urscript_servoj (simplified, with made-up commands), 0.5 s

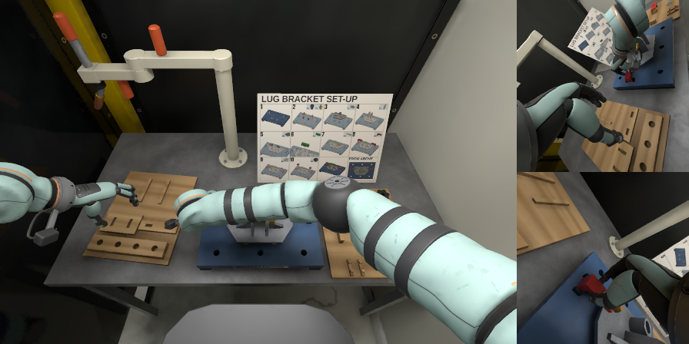R joints 68 -5 -90 64 58 -93 122, 422 125 72, -2 -12 -99, 100 0 -2, 11, tips 12 22 104, 13 53 105, 5 38 53. L joints 73 101 -104 129 78 -20 15, 347 318 213, 0 -1 -100, -77 64 0, 60, tips 13 -3 104, 20 -75 105, 5 -75 105. Torso joints 365. Base. Head 0 50. Camera 82 3 690, 62 0 -78, 0 -100 0
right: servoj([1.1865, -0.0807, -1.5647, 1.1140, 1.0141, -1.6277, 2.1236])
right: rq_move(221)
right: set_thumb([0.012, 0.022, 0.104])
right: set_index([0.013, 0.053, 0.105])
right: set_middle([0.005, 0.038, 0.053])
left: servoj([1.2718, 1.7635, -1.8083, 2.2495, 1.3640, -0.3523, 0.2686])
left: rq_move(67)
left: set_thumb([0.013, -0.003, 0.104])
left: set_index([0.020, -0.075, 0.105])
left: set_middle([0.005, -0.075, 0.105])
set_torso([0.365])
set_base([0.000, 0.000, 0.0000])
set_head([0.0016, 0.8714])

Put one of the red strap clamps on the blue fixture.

right: servoj([1.1854, -0.0810, -1.5654, 1.1121, 1.0131, -1.6252, 2.1225])
right: rq_move(201)
right: set_thumb([0.012, 0.017, 0.105])
right: set_index([0.013, 0.058, 0.105])
left: servoj([1.2721, 1.7633, -1.8082, 2.2493, 1.3651, -0.3524, 0.2680])
left: rq_move(66)
left: set_index([0.020, -0.076, 0.105])
